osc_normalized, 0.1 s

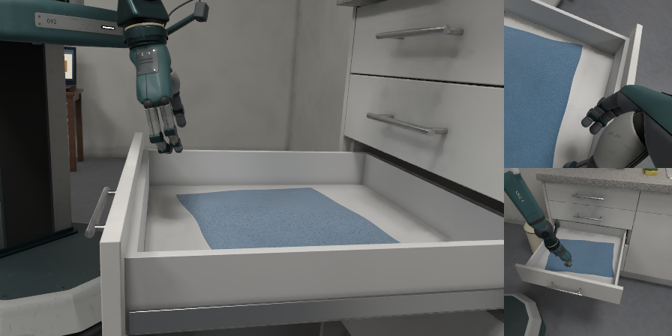R 490 -36 622, -4 51 -86, 47 -75 -47, 51, tips 15 13 124, 21 80 126, 4 80 125. Camera 972 -556 738, -53 82 -23, 83 55 5

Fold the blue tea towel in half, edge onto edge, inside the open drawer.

[-0.008, 0.041, -0.023, -0.029, -0.036, 0.103, -0.08, 0.000, 0.000, 0.000, 0.000, 0.000, 0.000, 0.000, 0.000, 0.000]
